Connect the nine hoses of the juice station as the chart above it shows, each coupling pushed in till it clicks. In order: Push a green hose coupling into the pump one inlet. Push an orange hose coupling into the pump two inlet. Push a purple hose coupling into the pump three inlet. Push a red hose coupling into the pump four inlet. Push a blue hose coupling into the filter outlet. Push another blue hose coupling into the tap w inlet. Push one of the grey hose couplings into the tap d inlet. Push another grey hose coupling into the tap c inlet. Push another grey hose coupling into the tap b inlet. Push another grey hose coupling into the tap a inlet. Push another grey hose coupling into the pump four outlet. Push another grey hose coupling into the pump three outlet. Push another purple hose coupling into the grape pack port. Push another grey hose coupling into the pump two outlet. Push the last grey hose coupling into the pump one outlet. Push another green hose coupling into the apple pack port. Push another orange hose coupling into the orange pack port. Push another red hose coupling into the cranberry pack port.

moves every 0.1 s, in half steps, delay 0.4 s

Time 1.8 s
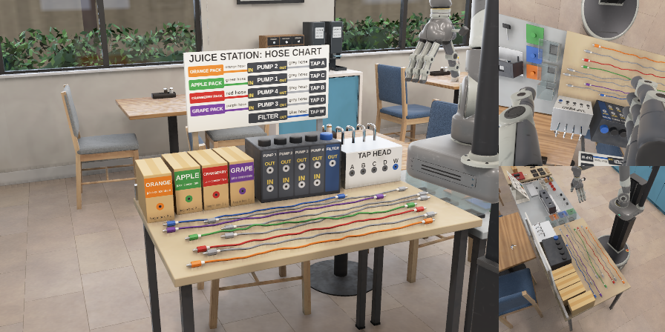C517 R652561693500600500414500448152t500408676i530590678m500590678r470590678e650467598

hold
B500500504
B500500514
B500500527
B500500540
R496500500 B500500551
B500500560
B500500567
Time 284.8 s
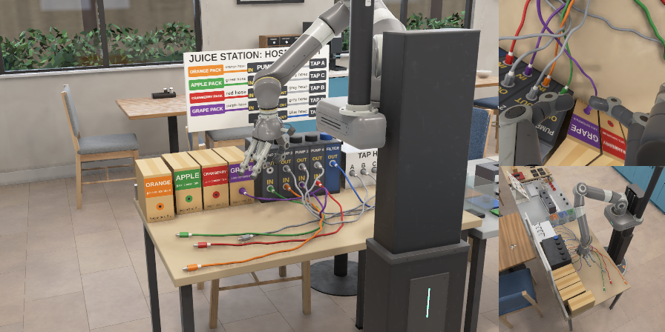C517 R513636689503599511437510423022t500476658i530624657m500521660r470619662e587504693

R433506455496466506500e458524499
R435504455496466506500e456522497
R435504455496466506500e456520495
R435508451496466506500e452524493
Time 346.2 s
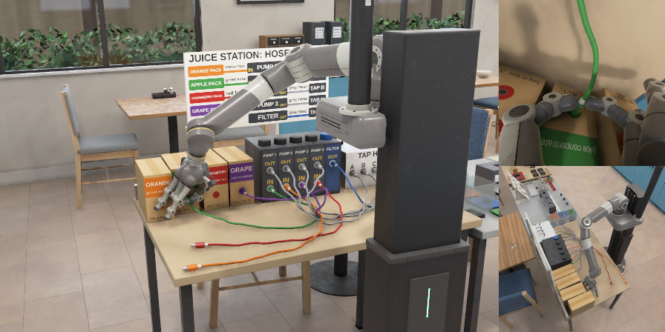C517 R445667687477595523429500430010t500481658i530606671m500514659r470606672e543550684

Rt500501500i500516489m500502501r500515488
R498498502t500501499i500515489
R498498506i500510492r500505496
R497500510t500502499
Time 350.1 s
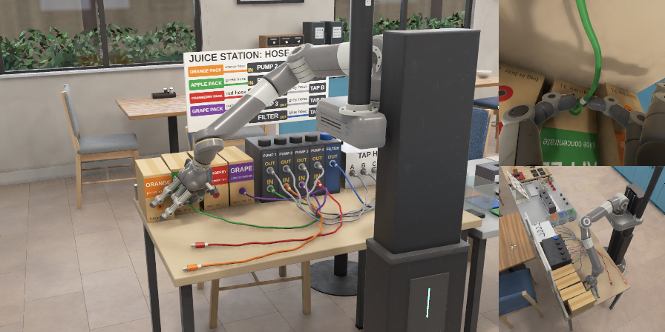C517 R444667688466587535428500431014t500480659i530621660m500517660r470623659e545550685

R490496521m500497500
Rt500504498
Ri500503497m500496500
hold
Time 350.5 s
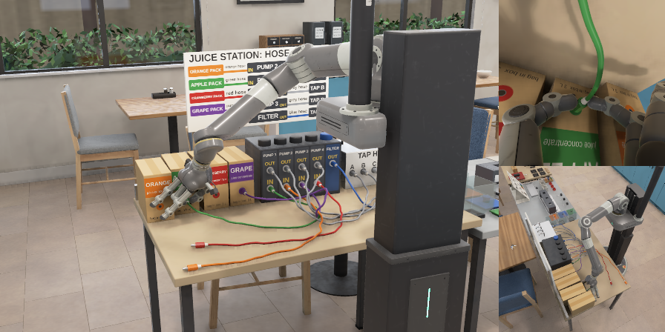C517 R444667688467588535427500431014t500481658i530620661m500518660r470623659e545550685

Rt500504497i500503497m500495499
R493496516t500501497i500506494m500497499
R498496504
R500496498500496500500t500501497
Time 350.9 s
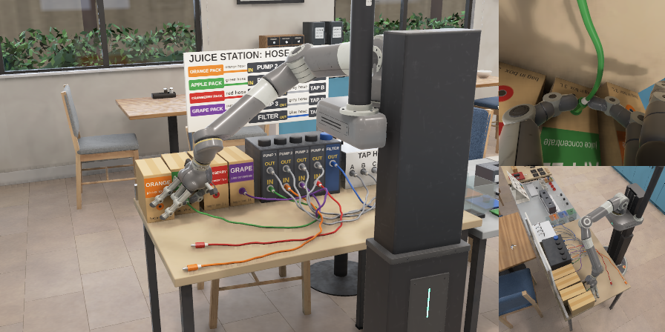C517 R444667688467587535427500432014t500481658i530619662m500519661r470622659e545550685

R502498496500494500500t500501498
R502498494500494500500
Rm500499499
hold
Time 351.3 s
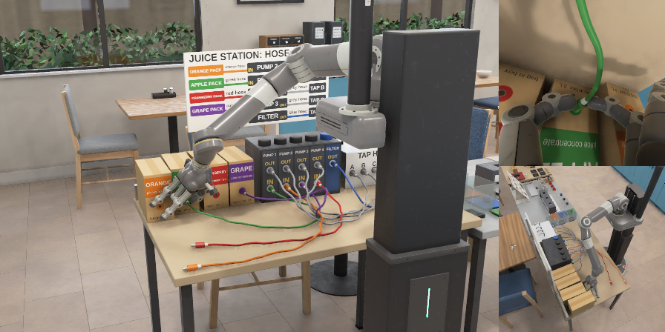C517 R444667688466587535427500432015t500480658i530619662m500518660r470622659e545550685

hold
Rt500505498i500504496m500493497r500501499
Rt500509496i500501499m500487494r500498502
Rt500513494i500497502m500481490r500494505
Ri500495504m500483491r500492506
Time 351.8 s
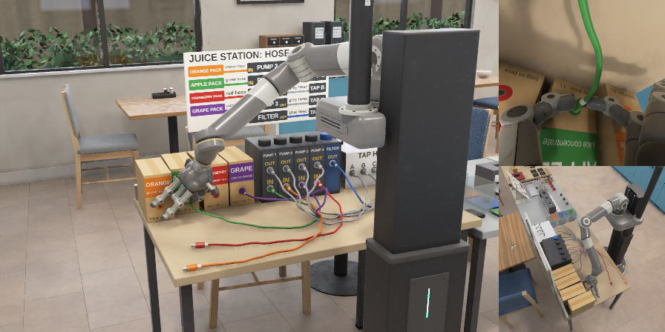C517 R444667688465587534429500430015t500479657i530619662m500517660r470622659e545549686

Rt500512494i500495503m500486492r500491507
Rt500510495i500497502m500489494r500492506
Rt500509496i500498501m500491496r500492505
Rt500508497m500493497r500496502
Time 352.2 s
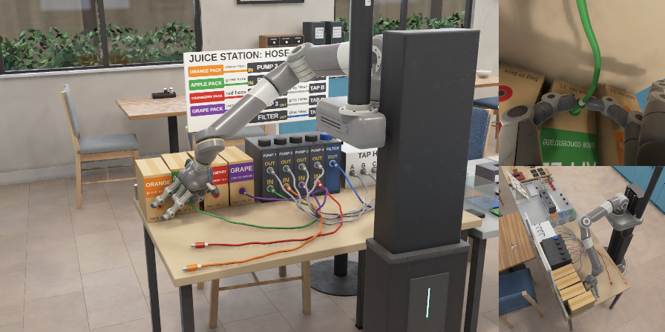C517 R445667687466587534429500430010t500480658i530615665m500513659r470620662e545549686

Rt500507497m500494497r500498501
Rt500506497i500504498m500495498r500495503
R498498500t500505498i500505497m500496499
R500498498i500507495m500497499r500498501
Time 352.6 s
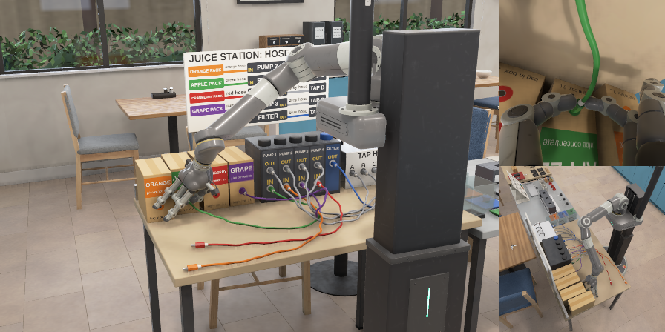C517 R445667687466587534429500430010t500480658i530605672m500513659r470607671e545549686

R500498494t500504498i500506495m500498499r500503498
R501500492i500506495r500505496
Rt500504498i500509493m500498499r500507495
Ri500511492r500508495
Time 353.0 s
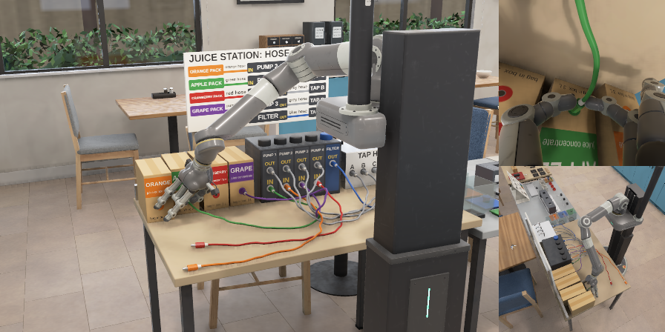C517 R445667687465587534429500430011t500479659i530608671m500514660r470603673e545549686

Ri500511492m500499499r500508495
Ri500509493r500506495
Rr500505496
Rm500498499
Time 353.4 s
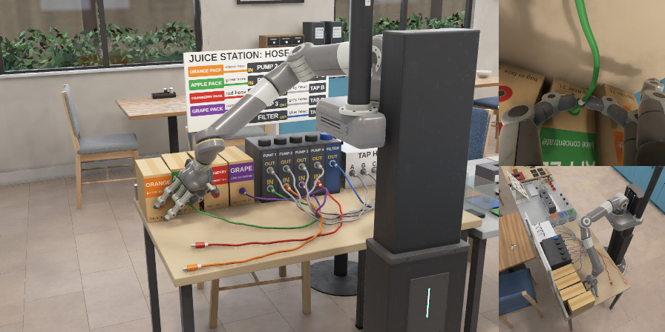C517 R445667687465587535429500430012t500479659i530609670m500514660r470607670e545549686

Rt500503498i500502498m500499499r500503498
R500498498t500500498i500503497m500502499r500504497
Rt500497499i500504496m500506500r500506495
Rt500496499m500507500
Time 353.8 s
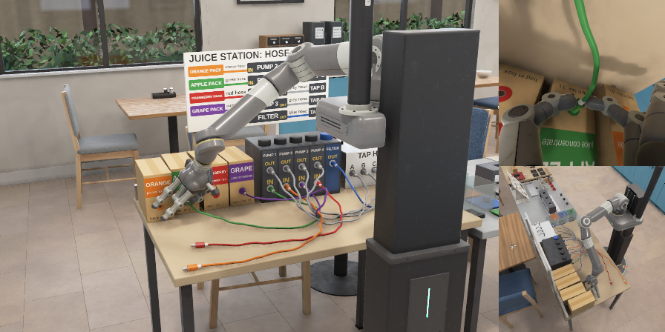C517 R445667687465587534429500430012t500479659i530620661m500515661r470617663e545549686

R500496500e506504502
R502492498498500498500t500498499
R504482494494500494500t500499499r500501499
R505468492493500491500
R503460492489500487500t500500501
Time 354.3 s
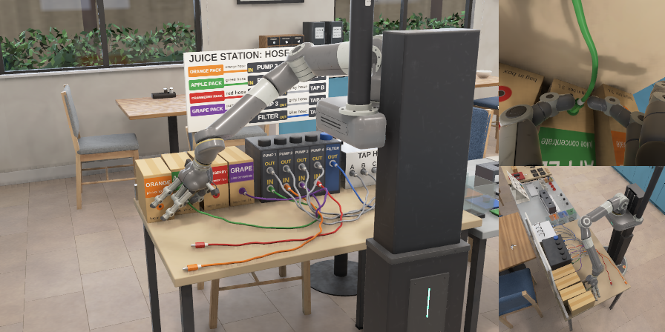C517 R444667686465587534429499429020t500477658i530619662m500520660r470623658e545549686

R504458494483498483500t500500501
R505456492479498479500
R505458492478498476500
R503464490479498481500
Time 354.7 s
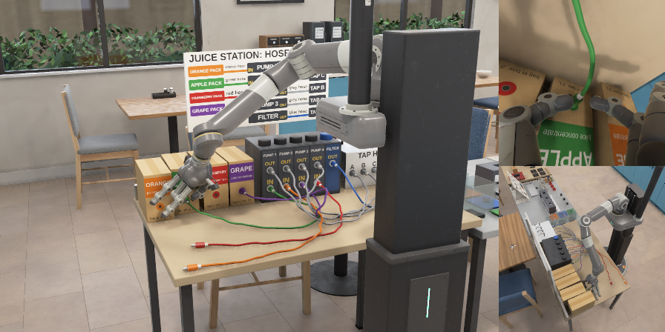C517 R445662685469590530429500429024t500475657i530619662m500522660r470624657e545544686

R502476494485500485500
R502486498493500491500
R500494498
Re504508502
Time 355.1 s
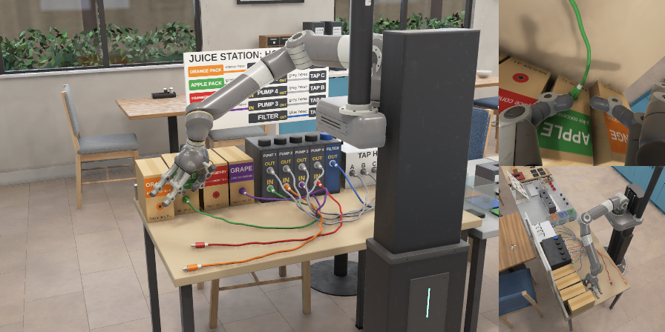C517 R446654683482597518430500428024t500475658i530619662m500522660r470624657e544539685

hold
hold
hold
R503498492500496500500t500501500i500503497m500499500
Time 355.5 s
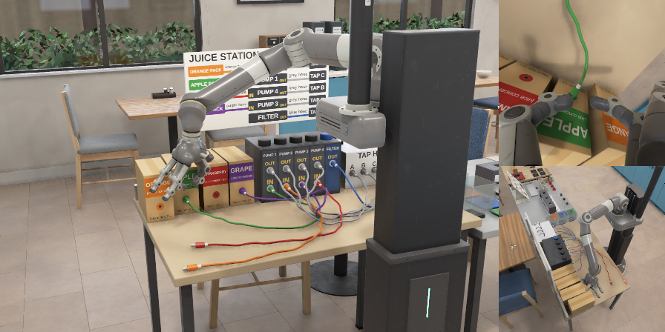C517 R447650682488599511431500428024t500475658i530619662m500522660r470625657e542538685

R505494482498492500500
R506488468498488500500t500501500i500503497
R505482454500482500500i500507494
R508476438500474500500i500507494
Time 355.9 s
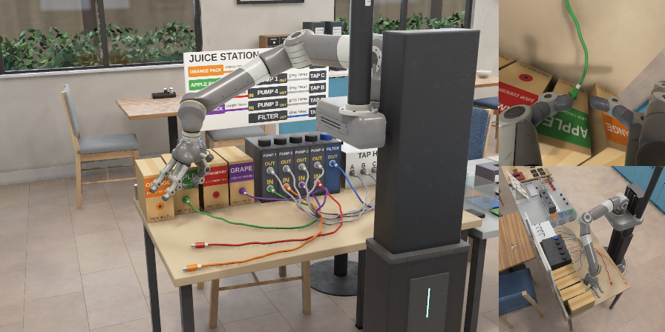C517 R447650682488599511431500428024t500475658i530619662m500522660r470624657e543538685

R511472427498470500500i500505496e502476500
R513470423498466500500i500503497e502480500
R516474419498464498500e500480498
R516482421498466498500
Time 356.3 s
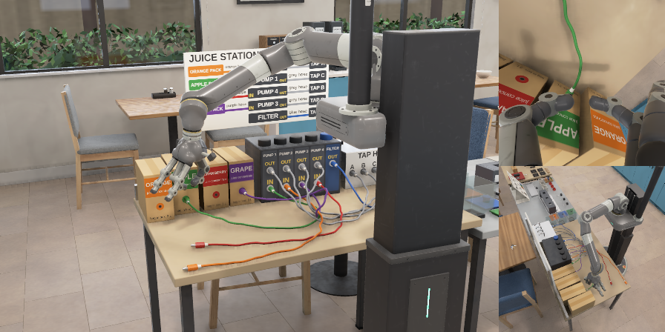C517 R448647673487599509440500420022t500476658i530620661m500522660r470624657e543534685

R514488421498466500500i500503497
R515494425498464500500
R515500429498464498500e487498491
R513504431498464498500e485506491
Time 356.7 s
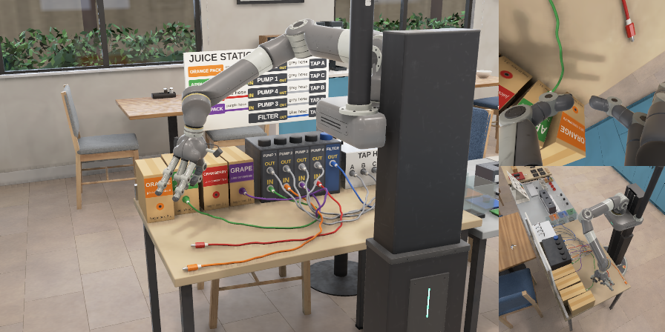C517 R451641656486599505463499407022t500476658i530622659m500522660r470625657e543529684

R513506431496466498500e483504489
R513506431498466498500e481500487
R513506433498464500500i500504496e481502487
R513508431498466500500e475506482
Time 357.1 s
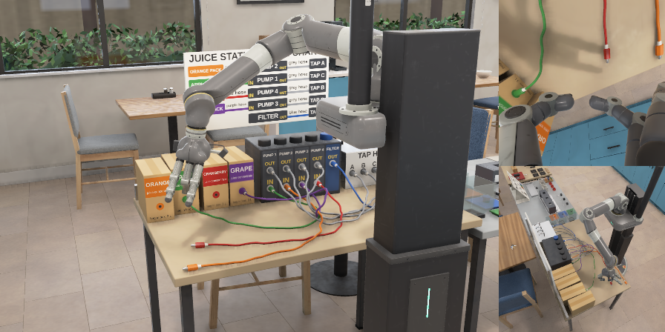C517 R454640641485599501487499401022t500476658i530622659m500522660r470625657e541527683

R511512431498468498500e469510478
R509520430498470498500e468514476
R509528432498472500500e470518476
R511536433500476500500e470528476
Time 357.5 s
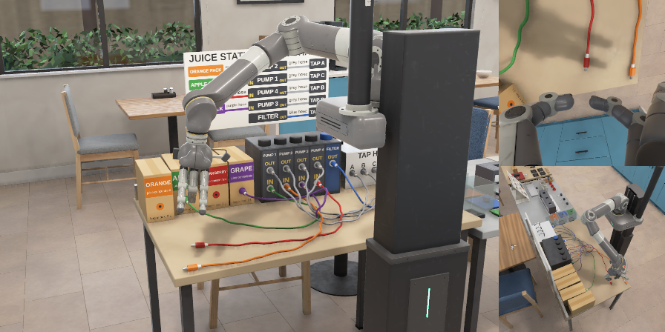C517 R457642624487599495517497402022t500476658i530622659m500522660r470625657e535528679

R511542435500480498500
R508546436500482498500
R510548441498486500500
R510540449498488502500
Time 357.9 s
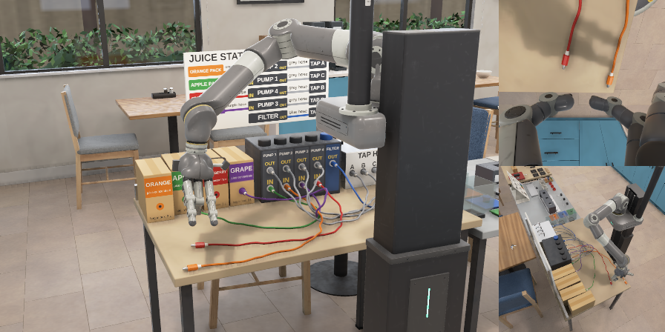C517 R459646610489599492537496407022t500476658i530622659m500522660r470625657e530531675

R509530459500490500500
R506520472500494500500
R503512482500496500500e496514496
R502506494
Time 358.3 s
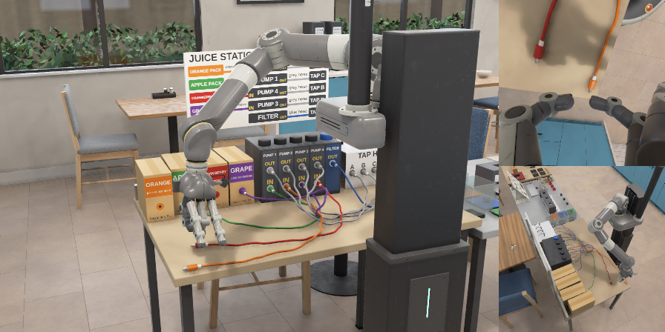C517 R461657596492599490549496413022t500476658i530622659m500522660r470625657e522538667

hold
R500498500
hold
R500502500
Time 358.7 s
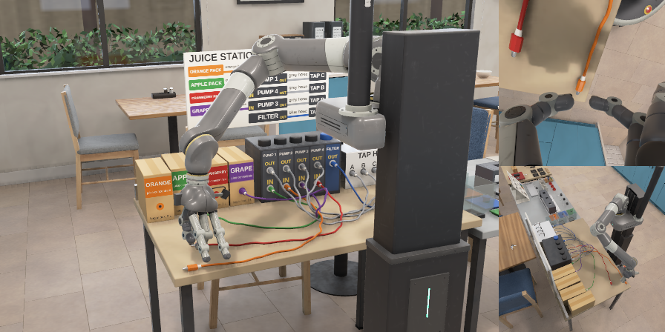C517 R462662589492599490554496416022t500476658i530622659m500522660r470625657e518542663

R502514500
R504528500
R506546502
R506558502
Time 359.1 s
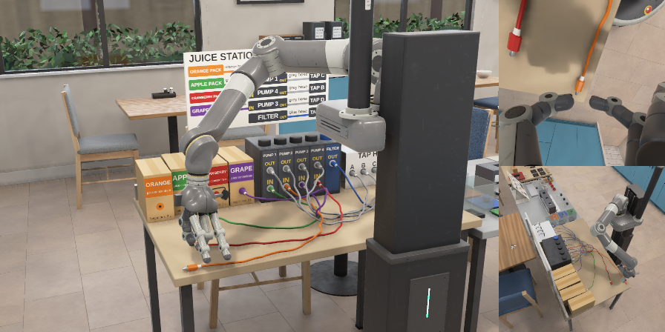C517 R462662589492599490554496416022t500476658i530622659m500522660r470625657e518542663

R506558502
R502548500
R500532500
R500516500
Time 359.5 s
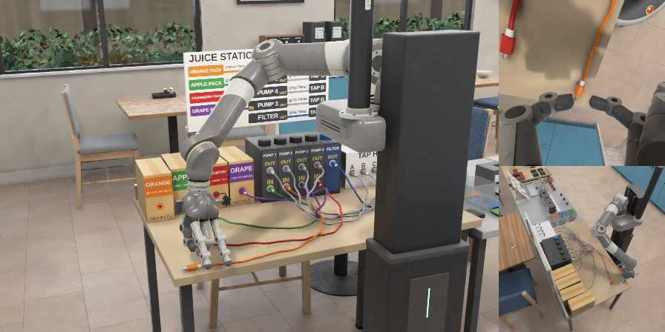C517 R463670589493599490554496416022t500476658i530622659m500522660r470625657e517548662

R502506500
hold
R502504498498500500500
Rt500503501i500503498m500496500
